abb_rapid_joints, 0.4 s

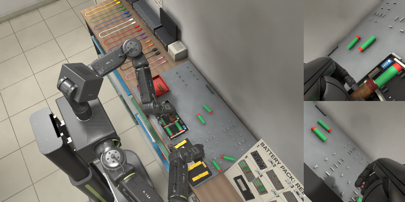R joints 84 81 -107 136 30 -53 71, 431 -267 102, 10 1 -99, 99 11 10, 16, tips 13 19 91, 14 59 91, 5 37 62, -9 34 56, -18 33 50. L joints 101 10 -124 118 47 -73 124, 435 -16 75, 1 0 -100, -100 -1 -1, 6, tips 13 -27 104, 14 -53 105, 6 -38 52, -8 -35 47, -18 -35 42. Torso joints 711. Base. Camera 103 -617 1370, 19 49 -85, 88 -47 -7
T_ROB_R: MoveAbsJ [84.0,81.3,-107.4,136.0,30.3,-52.7,70.6], vmax, fine, tool0;
T_ROB_R: g_MoveTo 15.8;
T_ROB_R: Set_thumb [13.5,19.4,90.5];
T_ROB_R: Set_index [14.0,59.0,91.1];
T_ROB_R: Set_middle [5.0,36.6,62.2];
T_ROB_R: Set_ring [-8.6,34.0,55.5];
T_ROB_R: Set_little [-18.1,33.2,50.1];
T_ROB_L: MoveAbsJ [101.3,9.6,-124.1,117.7,47.4,-72.9,123.5], vmax, fine, tool0;
T_ROB_L: g_MoveTo 5.9;
T_ROB_L: Set_thumb [12.7,-27.2,103.8];
T_ROB_L: Set_index [13.7,-53.1,105.2];
T_ROB_L: Set_middle [5.7,-38.2,52.4];
T_ROB_L: Set_ring [-8.0,-35.1,47.2];
T_ROB_L: Set_little [-18.3,-34.8,42.5];
Set_torso [710.8];
Set_base [0.0,0.0,0.0];

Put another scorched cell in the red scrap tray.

T_ROB_R: MoveAbsJ [84.1,81.4,-107.4,136.0,30.4,-52.7,70.5], vmax, fine, tool0;
T_ROB_R: g_MoveTo 15.9;
T_ROB_R: Set_middle [5.6,36.9,62.2];
T_ROB_R: Set_little [-17.9,33.3,50.1];
T_ROB_L: MoveAbsJ [106.2,34.6,-133.6,128.2,37.0,-64.4,114.4], vmax, fine, tool0;
T_ROB_L: g_MoveTo 0.0;
T_ROB_L: Set_thumb [13.4,-36.4,101.3];
T_ROB_L: Set_index [14.9,-42.5,102.1];
T_ROB_L: Set_middle [5.7,-38.2,52.3];
T_ROB_L: Set_ring [-8.1,-35.2,47.1];
T_ROB_L: Set_little [-18.1,-34.9,42.4];
Set_base [0.0,-0.1,0.0];
